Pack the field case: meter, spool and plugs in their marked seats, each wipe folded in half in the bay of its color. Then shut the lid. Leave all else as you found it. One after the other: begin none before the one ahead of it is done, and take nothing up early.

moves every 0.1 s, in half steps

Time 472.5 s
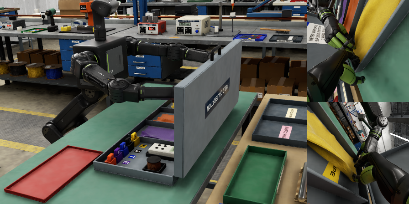C520 R564662667556581516540456580022t515528625i523565625m506565625r490540566l478539560e456628647 L582662684548586485546490588050t515486625i523421625m507422625r490460566l479461560e527616771

R501500494 Li502500501
R501500492497500502500
R498500488497500502500
R497500487496500501500 Lm497494502
R499498486496500501500 Li502500500
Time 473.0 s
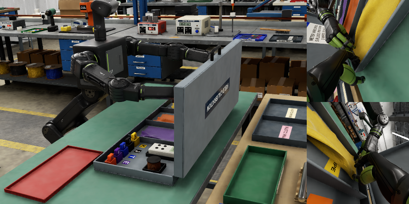C520 R564662665555582515541458581022t515528624i523565625m506565625r490540566l478539560e457627647 L582662685548586484546490588050t515486625i523421626m507422625r490460566l479461560e527616771

R499498486495500504500
R499498486495500504500
R500500487496500501500
R500500487496500501500 Lm497493501
R498500488497500502500
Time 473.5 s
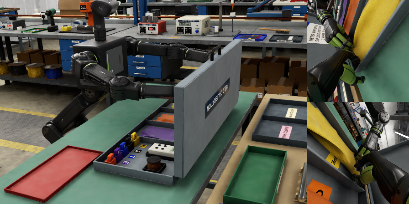C520 R564662660553584511542463583022t515528625i523565625m506565625r490540566l478539560e458625648 L582662685548586484546490588050t515486625i523421626m507422625r490460566l479461560e527616771

R498500491497500502500 Li502499499m496493501
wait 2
Rt499499500
Li502500501m497493502
L506502498
R499498496497500502500 L505504496
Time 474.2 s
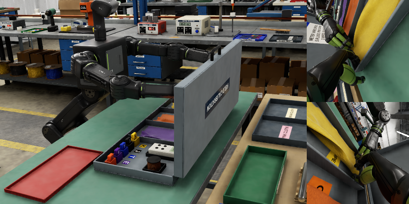C520 R563662659552585510542465583021t515529624i523565625m506565625r490540566l478539560e458625648 L582662685548586485546490588050t515486625i524420625m506421625r490460566l479461560e527616771

R498500494492500503500 L502504493
R497500492491500505500t500497500 L501504492
R495502491491500505500 L500504487
R494502489491500505500 L500504487i501497501
R494496489492500503500t499494501 L498500488i501495501
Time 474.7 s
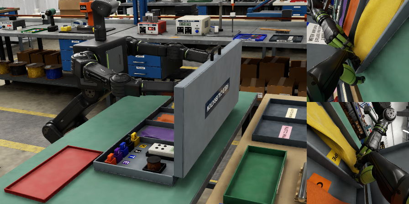C520 R563662658549587503543473586018t515532623i523565625m506565625r490540566l478539560e459622648 L581662683548587485546490588048t515486625i524426625m506421625r490460566l479461560e526616769

R495488491 L501496492i501493501m497492502
R497480492t499492501 L502488493i501492501
R496478495 L502480496
R498476501t500495501 L502472496
R498476504 L503468500i499502499
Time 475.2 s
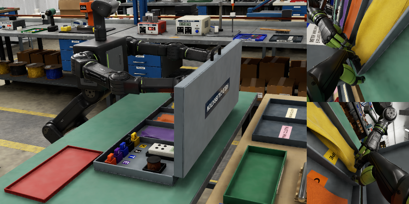C520 R562659656548588501544475586024t514526624i523565625m506565625r490540566l478539560e458619647 L581660682548587485546489588054t515486625i525418626m506417626r490460566l479461560e526614768

R498476504t501501500 L502468503m497499500
R498476504t501504500 L501468504i499503499
R499476508 L493472508m498504499
R500480513e504492502 L474480516m502505499e517486540
R501484517 L460486527m503505499
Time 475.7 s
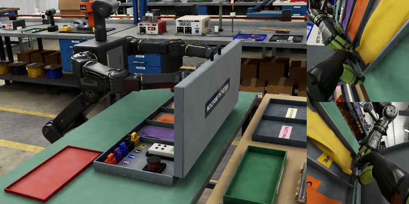C520 R563653657548588502543474586022t515528625i523565625m506565625r490540566l478539560e458616646 L579653683549586485545489589052t515486625i524421625m504417626r490460566l479461560e529610774

R501486520 L445492536
R504484525t500499500i500502500m500502500 L437494540
R507492528502500499500 L434498542
R510496535503500498500t500494500i500507500m500506500 L431498542
R514500543508498497500 L431498542e506484556
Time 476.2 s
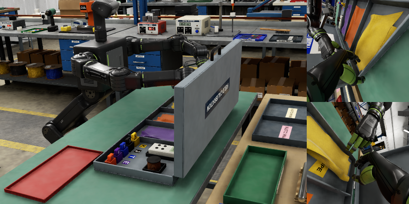C520 R565651664549587503543473586027t515526625i523568626m506568625r490540566l478539560e459615647 L563652693549586485545490589051t515486625i524421625m506420626r490460566l479461560e534607793

R517500548508498497500t500491500i500509500m500509500 L428498542e504482553
R519502549506500495500 L430498543e502486547
R520500551508500494500t500491500i500508500m500509500 L431498542e500488541
R517504550508498494500t500493500i500506500m500507500 L433502541e499492537
R517498550508498494500t500491500i500508500m500508500 L438498534e499494531
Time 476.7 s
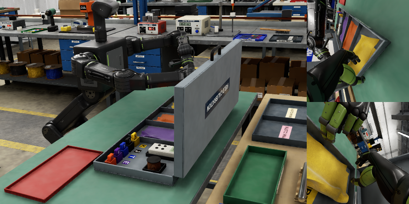C520 R570651677552585510541465584051t515514625i524580626m506580625r490540566l478539560e463619651 L544652704549586485545490589051t515486625i524421625m506420626r490460566l479461560e534603806

R517502550506498495500t500493500i500507500m500507500 L448504528e499496524
R520504551506498495500t500491500i500509500m500508500 L459508520
R519504549508500497500t500492500i500507500m500507500 L473508514
R513498538508500497500i500505500m500505500 L483502508
R505498519
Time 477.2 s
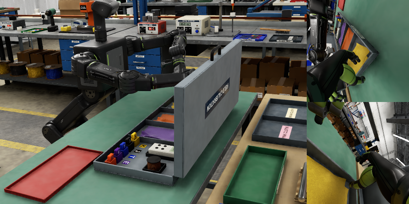C520 R575652689555582515539459583072t515503625i524590626m506590625r490540566l478539560e467621656 L535654709549586485545490589051t515486625i524421625m506420626r490460566l479461560e534603811

Rt500499499 L497500500
R497498500
hold
hold
hold
R496498498
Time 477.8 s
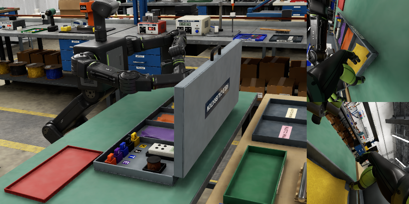C520 R576652690556582516538458582075t515502624i524592626m506592625r490540566l478539560e468622657 L535654709549586485545490589051t515486625i524421625m506420626r490460566l479461560e534603811

hold
hold
hold
R500502503 L498502501
R501506504 L498508501
R504514505 L497518502
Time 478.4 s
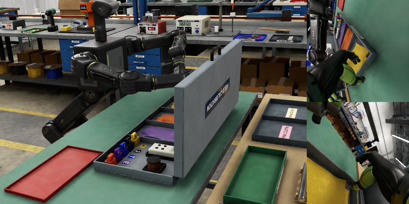C520 R576653691556582516538458582075t515501624i524592626m506592625r490540566l478539560e468622657 L535655709549586485545490589051t515486625i524421625m506420626r490460566l479461560e534603811

R505518506 L496522501
R505520506 L496522501
R504516505 L497518500
R502512503 L498516501
R500510503 L498512501
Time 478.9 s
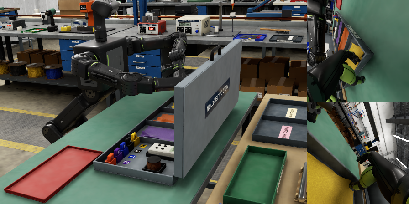C520 R578658692555582516538458582075t515501624i524592626m506592625r490540566l478539560e470625660 L535661709549586485545490589051t515486625i524421625m506420626r490460566l479461560e534607810

R498508501 L498508501
R498504501 L498506501
hold
hold
R500502500t502500501
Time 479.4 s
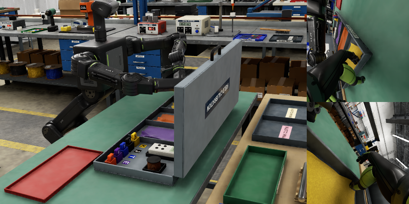C520 R578659692556582516539458582075t514502624i524592626m506592625r490540566l478539560e470625661 L535662709549586485545490589050t515486625i523421625m506420626r490460566l479461560e534608811

R502502499499500498500 Li501499501
R505502496t503499501
R508502494500500497500 Li501498501
R509502493499502496500
R511502494499502496500
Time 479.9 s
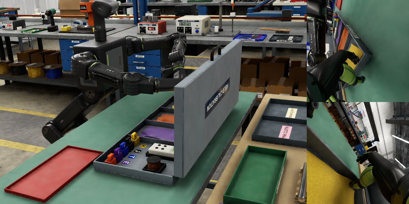C520 R580659691557581514538458582073t515503625i524592626m506592625r490540566l478539560e471626663 L535662709549586485545490589050t515486625i523422626m506420626r490460566l479461560e534608811

R511502494499502496500t502497499
R509504493
R509504493500502497500t501496499 Li501497500
R511504491499502496500
R509504493
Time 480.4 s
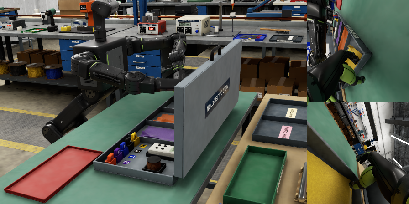C520 R583659689560579513538458582074t516503624i524592626m506592625r490540566l478539560e473626666 L535662709549586485545490589050t515486625i523421625m506420626r490460566l479461560e534608811

R508504494t500496500
R503502495499500498500
Rt500495500
hold
Rt500496499 Li502497500
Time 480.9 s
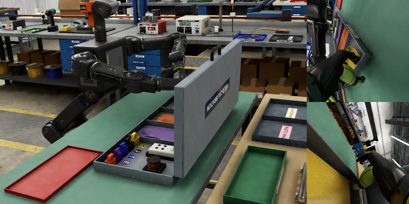C520 R584659689560579512538459583075t515502625i524592626m506592625r490540566l478539560e474625668 L535662709549586485545491589050t515486625i523421625m506420626r490460566l479461560e534608811

hold
hold
R499502498
hold
R499494498
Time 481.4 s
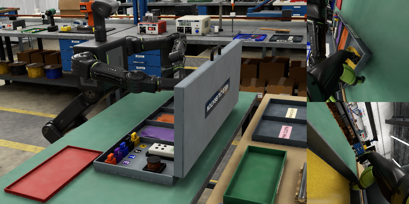C520 R584659689560579512538459583076t515501624i524592626m506592625r490540566l478539560e475625668 L535662709549586485545490589051t515486625i524421625m506420626r490460566l479461560e534608811

R498486497
R498474497
R496464498t500502501 Li501497501
R494460499
R492464496t500503501i500501500
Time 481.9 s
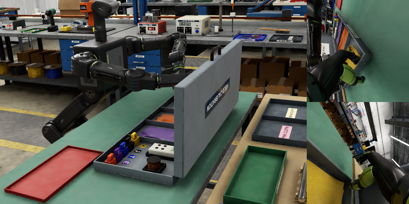C520 R584652688561579512538458583076t515500625i524592626m506592625r490540566l478539560e474622666 L535662709549586484545491589050t515486625i524421626m506420626r490460566l479461560e534607811

R481472489502500503500t500507500i500498500m500497500r500500499l500500499
R466478483504498505500t500504500i500496500m500495500r500500499
R446486474505496506500t500503500m500495500r500500501l501500500 Li500497500
R434492468507496509500t500504500i500491500m500495500r500500501
R429496465507496512500i500496500m500495500
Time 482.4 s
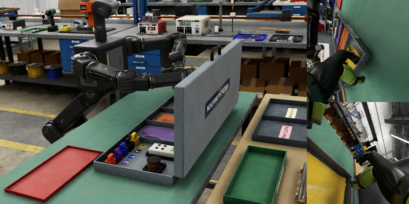C520 R572648682555582516539457582063t516507625i524585626m506585625r490540566l479539560e465620654 L535662709548586485545491589050t515486625i523421625m506420626r490460566l479461560e534608811

R429496465506494511500t499509500i500492500m500495500
R430496466506494511500t499509500m500495500
R430496466507496512500t500510500i500491500m500490500
R428496468507496512500t500509500i500495500m500495500
R429496465506494511500t500508500i500494500m500491500
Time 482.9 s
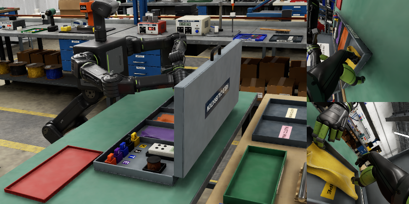C520 R553648673546586523540457581041t515520625i524575626m506576625r490540566l479539560e451620641 L535662709549586485545490589050t515486625i523421625m506420626r490460566l479461560e534608811

R430496466507494512500t500503500i500494500m500495500 Li501496501
R434496468507494512500t500504500i500494500m500495500
R446498474505496509500t500505500i500494500m500495500 Li502495500
R459498481503498508500i500495500m500495500
R478498492t500503499i500497499m500498499
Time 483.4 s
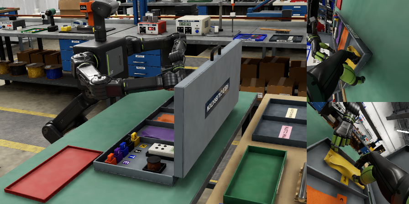C520 R539648666539588528541456580026t515526625i524567626m506567625r490540566l479539560e439619634 L535662709549586485545490589050t515486625i524421625m506420626r490460566l479461560e534608811

Rt501510497i500494498m500496498r500500498l500500498
Rt500501500i500499500m500499500r500500499l499500500
Rl500500501
Ri500502501r500500501l500500501
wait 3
Li501495501
hold
hold
R500504510t500498500i500503500m500502500 L498498501
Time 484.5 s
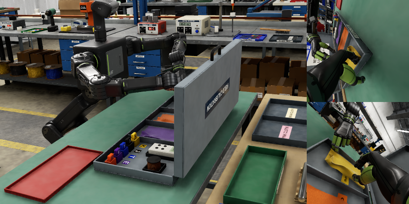C520 R538648666538588528541457580022t515528625i524565626m506566625r490540566l479539560e439619634 L535662709549586485545490589050t515486625i524421626m506420626r490460566l479461560e534607811

R501510520503498500500t500495500i500505500m500504500 L500490500
R500512526m500504500 L502482499
R499510524t500495500i500504500m500505500 L506478495i500501500
R499512524501500502500i500503500 L514482489497500500500i499504500
R499512524t500496500i500504500m500504500 L523490481496500501500
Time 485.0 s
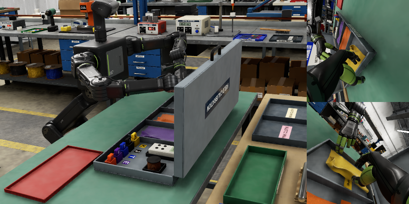C520 R538651671537588530541455580034t515522625i524571626m506572625r490540566l479539560e439621634 L537658708549586485545490589052t515486625i525418626m506420626r490460566l479461560e534606810

R499512524501498502500m500503500 L531500478497500502500e502504483
R500510523t500495500i500505500m500504500 L529506479497500502500e501502482
R500510523i500503500m500503500 L520510487e501510489
R497514522501500502500 L509516495e501512494
R503508520t500499500 L502510499
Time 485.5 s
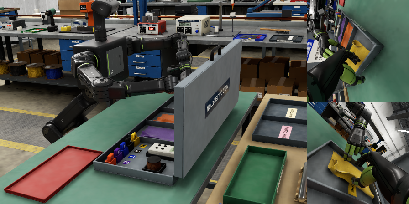C520 R539654677536588531540455580044t515517625i524576626m506576625r490540566l479539560e440622635 L543660703547587483545493589051t515486625i524420626m506420626r490460566l479461560e534607806

R504518518 L500514503
R506510513
R503514510 Li500500499
R503514508 L500502503500500500500
R501512504
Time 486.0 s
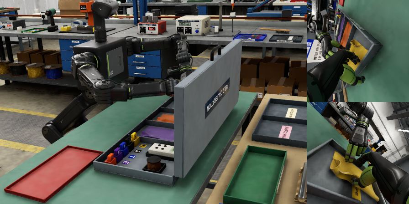C520 R540659680536588532540455580045t515517625i524576626m506577625r490540566l479539560e442625636 L543662703547586482545493589051t515486625i523420625m506420626r490460566l479461560e534608807

R500508503 Li501501500
R498504501
R497500500
R496500498498500501500
R493500495496500501500
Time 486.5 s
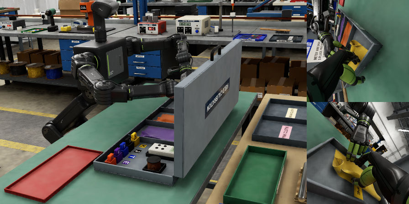C520 R540660680535588531541455580044t515517624i524576626m506577625r490540566l479539560e442626636 L543662703547586482545494589051t515486625i524421625m506420626r490460566l479461560e534608807

R494498492494500502500
R493498491492500503500t501499500
R493500491492500503500
R491500492492500503500
R491498492491500505500
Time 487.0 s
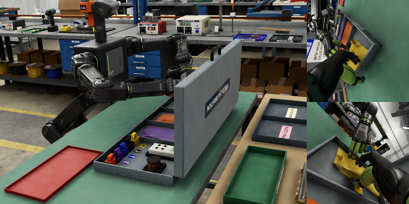C520 R538661678533591526542461582044t515517624i524576626m506577625r490540566l479539560e441623635 L543662703547586482545494589051t515486625i524421625m506420626r490460566l479461560e534608807

R493498491491500505500t500499500
R493498491492500503500
R493500491495500504500 Li501500501
R492500493495500504500
hold
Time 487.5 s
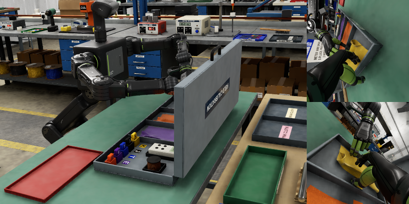C520 R536661674529593520543468585045t515517624i524576626m506577625r490540566l479539560e440621635 L543662703547586482545494589050t515486625i524421626m506420626r490460566l479461560e534608807

hold
hold
R500492500t499500500 L498496501m500501500
R500484500t500501500i500499500 L497488502t500499500i500502500
R501476502t500506499i500497499m500497499r500500499l500500499 L497478502m500502500
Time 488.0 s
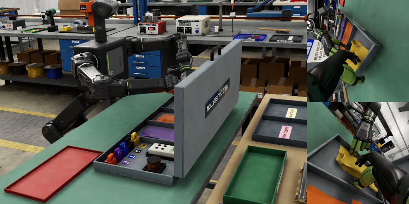C520 R536660674529594519543469585044t515518624i524576626m506576625r490540566l479539560e440620635 L543661703547586483545493589049t515486625i524422626m506421626r490460566l479461560e534608807

R501470502t501509499i500495499m500496499r500500497l501500497 L497470502i499502499
R503468500499500498500t500499500i500499500m500501500r500500501l501500500 L496468501t500494499i499504499m500503499r500500499l500500499
R509472498t500497501m500500501r500500501l500500501 L494470499t500500499i500501500m500501500r500499500l500499500
R523480494499502493500 L488474494498500501500t500496499i500503500m500503499r500500499
R537488489500504490500t500499500 L480480488497500505500t500498500m500503500r500500501l500500501
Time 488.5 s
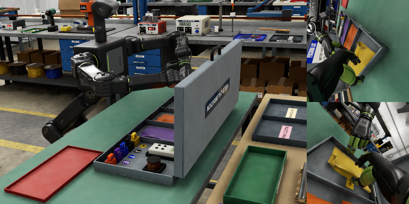C520 R540653673533593519543468584040t515519625i524574625m506575625r490540566l478539560e442617635 L541654702547587482545494589042t515482624i524425625m506424625r490460566l479461559e534605807

R549494484499504486500 L470486478493500508500t500493500i500503500r500500499l500500499
R555498482499506483500 L461490470492500509500t500497500i500503500m500503500r500500501l500501500
R559502481499506483500 L456494464490500510500t500498500i500502500m500501500r499500500
R559502481499506483500 L453496460490502510500t501491498i500506499m500505499r500500498l500500499e499504467
R555504482499506483500 L452496462490500510500t500497500i500504500m500504500r500499500l500499500
